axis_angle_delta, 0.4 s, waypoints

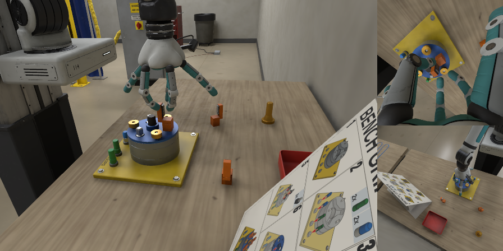R 450 -141 160, 0 0 -100, 0 -100 0, 38, tips 0 -28 146, 112 -37 129, 16 21 147, -16 22 146, -112 -37 129. Base. Camera 626 -697 392, -19 87 -46, 98 20 -4

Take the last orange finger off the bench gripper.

position: 0.0 -0.2 -4.8; rotation: -0.83 -0.01 -0.56 0.4; gripper: 3.9; thumb: 0.0 -0.1 0.0; index: 0.0 0.1 0.1; middle: 0.0 0.0 0.0; ring: 0.0 0.0 0.0; little: 0.0 0.0 0.0
base: 0.0 0.0 0.0
